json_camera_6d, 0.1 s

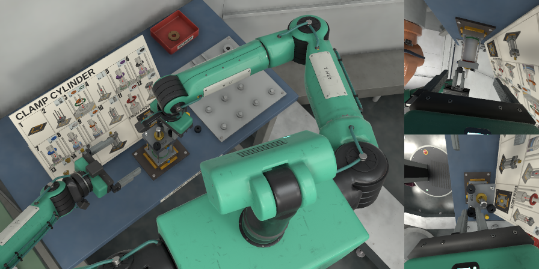R -83 -7 1406, -4 42 91, -75 -62 25, 20. L -218 61 1397, 72 -50 49, -67 -68 29, 110. Base. Camera 1436, 4 -42 -91
{"right": {"position": [-0.083, -0.007, 1.406], "rotation": [-0.665, 0.665, -0.339, -0.746, -0.616, 0.254], "gripper": 0.020}, "left": {"position": [-0.218, 0.061, 1.397], "rotation": [-0.189, 0.539, 0.821, -0.673, -0.680, 0.291], "gripper": 0.110}, "base": [0.000, 0.000, 0.000]}

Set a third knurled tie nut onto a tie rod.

{"right": {"position": [-0.084, -0.006, 1.407], "rotation": [-0.665, 0.665, -0.340, -0.746, -0.616, 0.254], "gripper": 0.012}, "left": {"position": [-0.217, 0.061, 1.397], "rotation": [-0.189, 0.539, 0.821, -0.673, -0.680, 0.291], "gripper": 0.110}, "base": [0.000, 0.000, 0.000]}
